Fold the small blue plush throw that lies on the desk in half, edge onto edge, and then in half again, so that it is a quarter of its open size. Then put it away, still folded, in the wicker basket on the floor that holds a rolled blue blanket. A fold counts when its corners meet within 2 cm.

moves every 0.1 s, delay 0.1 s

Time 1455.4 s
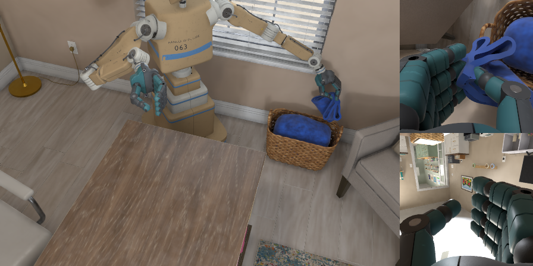C547 R457753517529514405596500530017t500477680i543520684m514520684r486520684l457520684e375790608 L711903699554576463422561511003t500519679i543489683m514489683r486489683l457490683e605820753

L489514502
L489514501501500499500
L489513502501499498500
L489513501500498498500
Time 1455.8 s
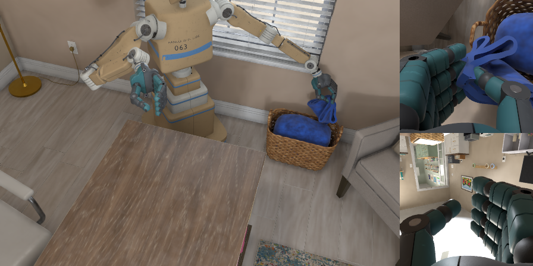C547 R457753517529514405596500530017t500477680i543520684m514520684r486520684l457520684e375790608 L707910700554576464422561512003t500519679i543489683m514489683r486489683l457490683e602824754

L489513501500498498500
L489514501500498498500
L491512501
L494505500
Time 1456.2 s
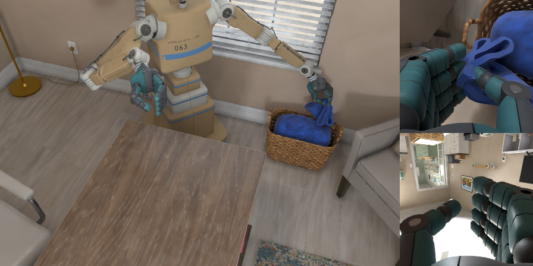C547 R457753517529514405596500530017t500477680i543520684m514520684r486520684l457520684e375790608 L703917700557574466423564509003t500519679i543489683m514489683r486489683l457489683e598829754

hold
L499497500
hold
hold
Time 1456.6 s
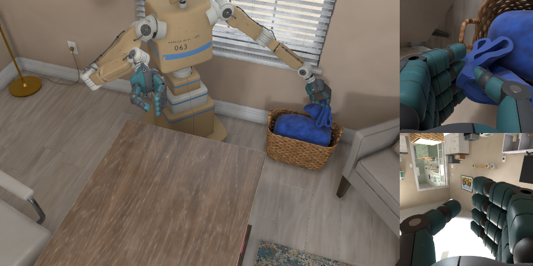C547 R457753517529514405596500530017t500477680i543520684m514520684r486520684l457520684e375790607 L702918700558574466423564509003t500519679i543489683m514489683r486489683l457489683e598829753

hold
hold
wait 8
L496503501500499499500
L492508502
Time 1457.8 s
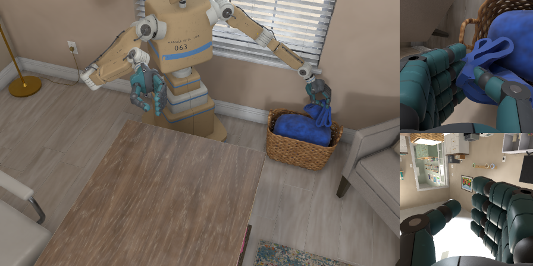C547 R457753517529514405596500530017t500477680i543520684m514520684r486520684l457520684e375790607 L702919700558574466424564509003t500519679i543489683m514489683r486489683l457489683e598829753

L489511503500499498500
L489511502
L488511502500499499500
L488511502501499499500
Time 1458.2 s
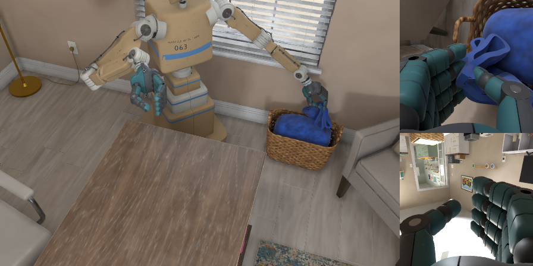C547 R457753517529514405596500529017t500477680i543520684m514520684r486520684l457520684e375790607 L698925701560573467425565508003t500519679i543489683m514489683r486489683l457489683e594833754

L487510502501499498500
L488509502500499498500
L488509502500499499500
L489508502500499499500
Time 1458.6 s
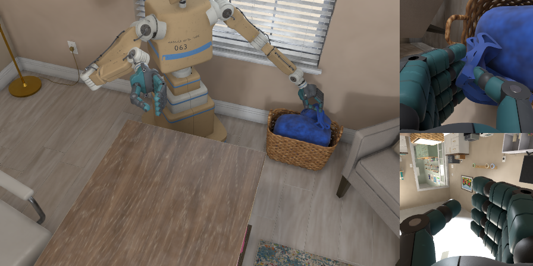C547 R457753517529514405596500529017t500477680i543520684m514520684r486520684l457520684e375790607 L693930702562572468426567507003t500518679i543489683m514489683r486489683l457489683e591836754

L492504501
hold
hold
hold
hold
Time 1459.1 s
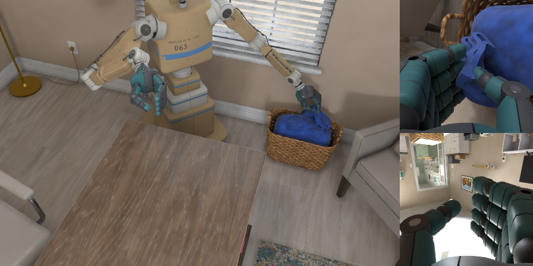C547 R457753517529514405596500530017t500477680i543520684m514520684r486520684l457520684e375790607 L691932702562572469426567506003t500518679i543489683m514489683r486489683l457489683e589837755

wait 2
L494497496
L490498491500500499500
L488498489
L488498488500501499500
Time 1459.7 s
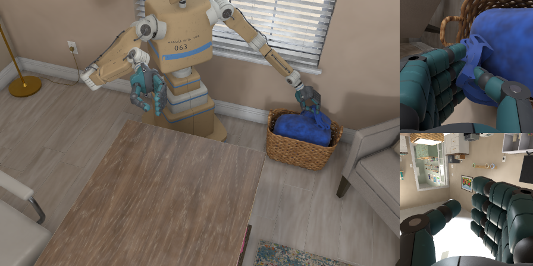C547 R457753517529513405596500529017t500477680i543520684m514520684r486520684l457520684e375791607 L689932700563571469426567506003t500518679i543489683m514489683r486489683l457489683e588838756

L487498488501501499500
L487499489501501499500
L488498489500501498500
L487499489500502499500
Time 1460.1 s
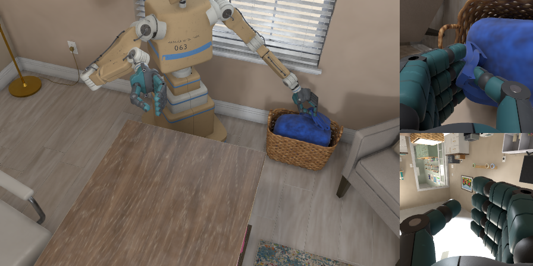C547 R457753517529514405596500529017t500477680i543520684m514520684r486520684l457520684e375791607 L684932695563571469427568508003t500518679i543489683m514489683r486489683l457489683e584841757

L487499488500502499500
L488499488500502499500
L488500489501502499500
L487501490501502499500
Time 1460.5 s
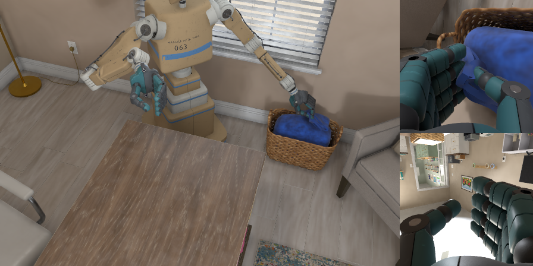C547 R457753517529514405596500529017t500477680i543520684m514520684r486520684l457520684e375790607 L678932689564570467429570510003t500518679i543489683m514489683r486489683l457489683e581843756

L487500490501503498500
L486500491501503498500
L486500492501503498500
L486500492501504498500
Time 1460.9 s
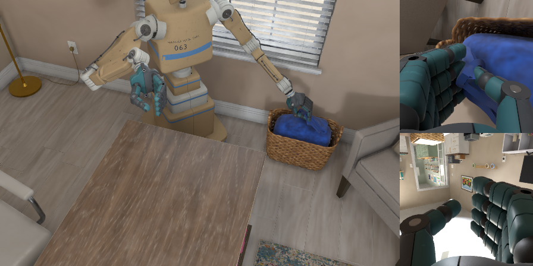C547 R457753517529514405596500529017t500477680i543520684m514520684r486520684l457520684e375790607 L673933685564569466431571513003t500518679i543489683m514489683r486489683l457489683e578845757

L486501492501504499500
L487500493501503499500
L492499497501502499500
hold
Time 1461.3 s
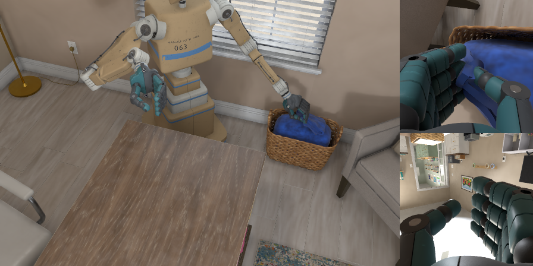C547 R457753517529514405596500529017t500477680i543520684m514520684r486520684l457520684e375790607 L667934682564568464433572517003t500518679i543489683m514489683r486489683l457489683e575847757

hold
hold
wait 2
L500499500
hold
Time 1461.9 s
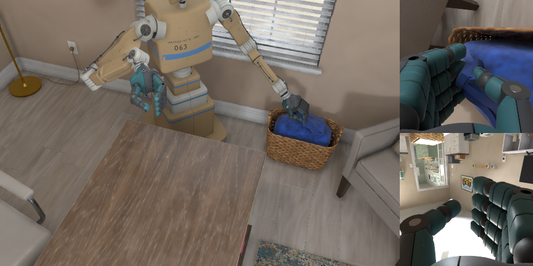C547 R457753517529514405596500530017t500477680i543520684m514520684r486520684l457520684e375790607 L667934682564568464433572518003t500518679i543489683m514489683r486489683l457489683e575847757

hold
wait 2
L495499503501502499500
L491500505501503498500
L490501506501503498500
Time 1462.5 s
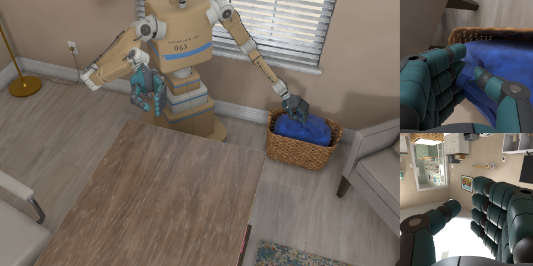C547 R457753517529514405596500530017t500477680i543520684m514520684r486520684l457520684e375790607 L666935683564568464434573520003t500518679i543489683m514489683r486489683l457489683e574847758

L491500506501503498500
L491500506501504498500
L491501505501504499500
L491501506501503499500
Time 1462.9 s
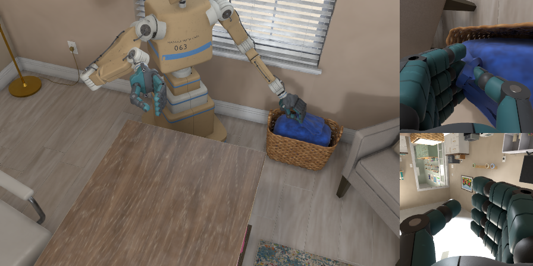C547 R457753517529514405596500529017t500477680i543520684m514520684r486520684l457520684e375791607 L662935685564567461437574524003t500518679i543489683m514489683r486489683l457489683e571847762

L490501506501503499500
L490501506501503498500
L491501506501503498500
L490502506501503499500
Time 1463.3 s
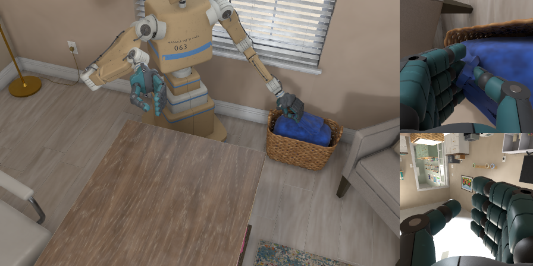C547 R457753517529514405596500529017t500477680i543520684m514520684r486520684l457520684e375791607 L658937688564566460440575527003t500518679i543489683m514489683r486489683l457489683e568848765

L490501505501503499500
L490501506501502499500
L491501506501502499500
L491502505501502499500
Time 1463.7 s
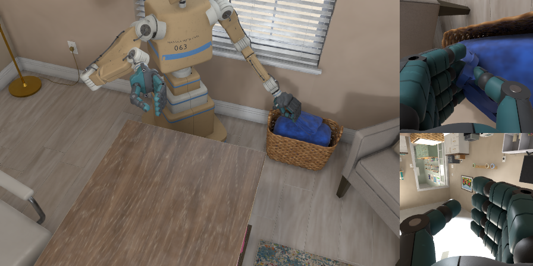C547 R457753517529514405596500529017t500477680i543520684m514520684r486520684l457520684e375791607 L654938690563566459442575531003t500518679i543489683m514489683r486489683l457489683e565848768

L491502506501502499500
L491502506501502499500
L491501505501502499500
L494500503
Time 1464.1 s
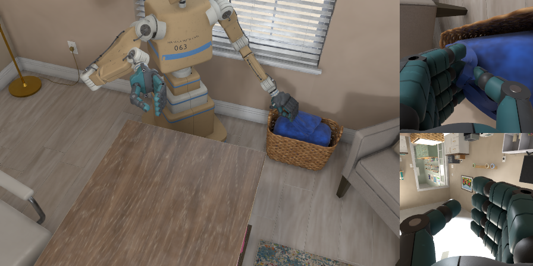C547 R457753517529514405596500529017t500477680i543520684m514520684r486520684l457520684e375791607 L650939692563565458444576533003t500518679i543489683m514489683r486489683l457489683e562848770

L498499501500501500500
hold
hold
hold
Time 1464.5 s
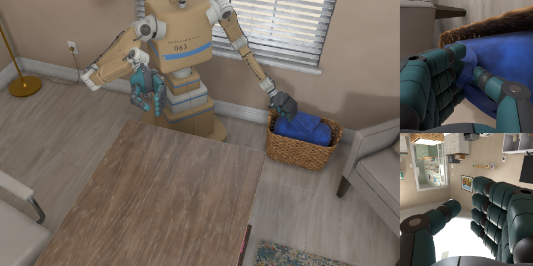C547 R457753517529514405596499530017t500477680i543520684m514520684r486520684l457520684e375791607 L650939693562565457444576534003t500518679i543489683m514489683r486489683l457489683e562848770

hold
L499501501
L498504501501501499500
L497506501
L498505501
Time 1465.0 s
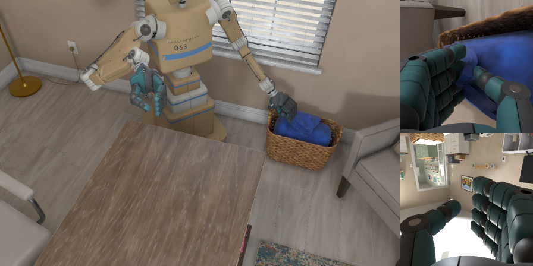C547 R457753517529514405596499530017t500477680i543520684m514520684r486520684l457520684e375791607 L649941693563565457445576535003t500518679i543489683m514489683r486489683l457489683e562849769

L498505501500501499500
L498505501
L498505502501501499500
L498504500
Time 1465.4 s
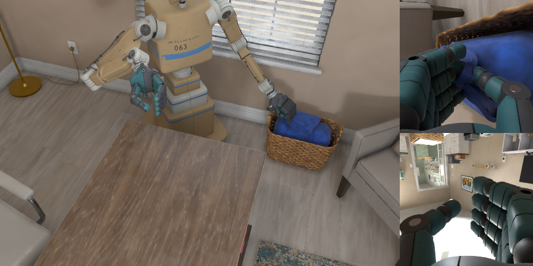C547 R457753517529514405596499530017t500477680i543520684m514520684r486520684l457520684e375791607 L648944693563564457447576536003t500518679i543489683m514489683r486489683l457489683e561849768

hold
L500500501500500499500
L500499501
hold
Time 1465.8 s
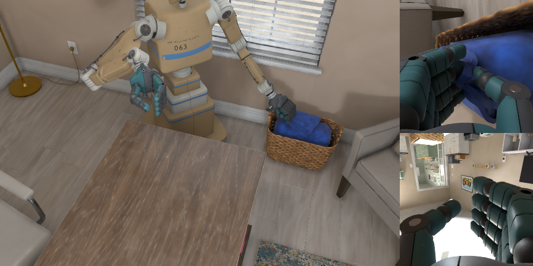C547 R457753517529514405596499529017t500477680i543520684m514520684r486520684l457520684e375791607 L648945693564564457447577536003t500518679i543489683m514489683r486489683l457489683e561850767

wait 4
L500500501
hold
hold
hold
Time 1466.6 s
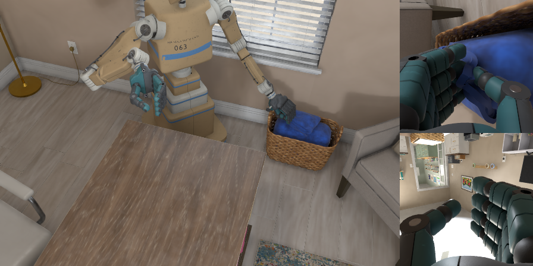C547 R457753517529514405596499530017t500477680i543520684m514520684r486520684l457520684e375791607 L648945693564564457447577536003t500518679i543489683m514489683r486489683l457489683e561850767

Lt500489496i500496499m500496499r500496499l500496499
hold
Ll500496499
Lt500491497i500496499m500496499r500496499l500496499
Li500496500m500496500r500496500l500496500
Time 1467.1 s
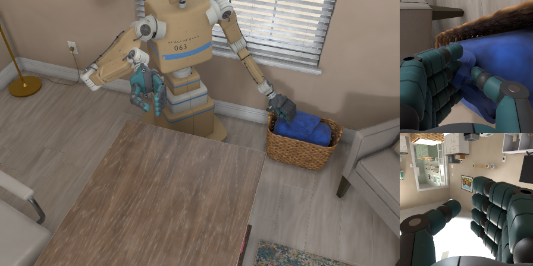C547 R457753517529514405596499530017t500477680i543520684m514520684r486520684l457520684e375791607 L648945693564564457447577536006t500515678i543483683m514483683r486483683l457483683e561850767

Li500495500m500495500r500495500l500495500
Li500494501m500494501r500494501l500494501
Li500494501m500494501r500494501l500494501
Li500494500m500494500r500494500l500494500
